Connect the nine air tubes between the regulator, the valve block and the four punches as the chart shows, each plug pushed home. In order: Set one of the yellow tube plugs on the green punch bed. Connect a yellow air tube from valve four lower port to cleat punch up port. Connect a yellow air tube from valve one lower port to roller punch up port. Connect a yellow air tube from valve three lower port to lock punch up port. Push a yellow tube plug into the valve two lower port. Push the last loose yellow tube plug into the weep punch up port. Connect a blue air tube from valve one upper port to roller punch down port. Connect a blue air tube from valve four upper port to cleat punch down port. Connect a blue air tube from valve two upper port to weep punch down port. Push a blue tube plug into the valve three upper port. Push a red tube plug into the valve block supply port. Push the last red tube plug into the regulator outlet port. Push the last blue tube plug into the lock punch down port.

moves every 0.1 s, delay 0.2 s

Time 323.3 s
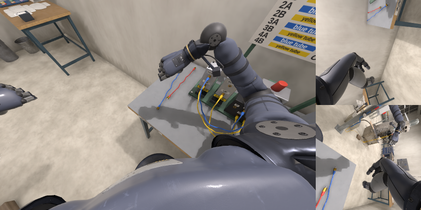C559 R509587338472587541417500444012t515528624i515566625m507544575r490540566l479539560e600588310 L379582300456571555422500437015t515474624i515433625m506457574r490460566l479461560e371561184

B509500501
B508500500
B507500500
B506500500
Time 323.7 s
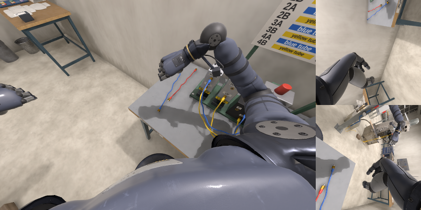C559 R509587338472587541417500444012t515528624i515566625m507544575r490540566l479539560e600588310 L379582300456571555422500437015t515474624i515433625m506457574r490460566l479461560e371561183

B506500500
B505500500
B504500500
B503500500
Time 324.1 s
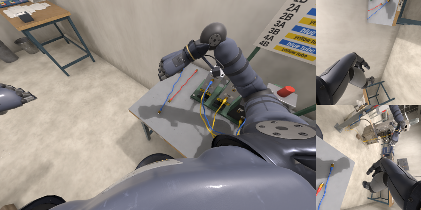C559 R509587338472587541417500444012t515528624i515566625m507544575r490540566l479539560e600588310 L379582300456571555422500437015t515474624i515433625m506457574r490460566l479461560e371561183

hold
B501500500
hold
hold
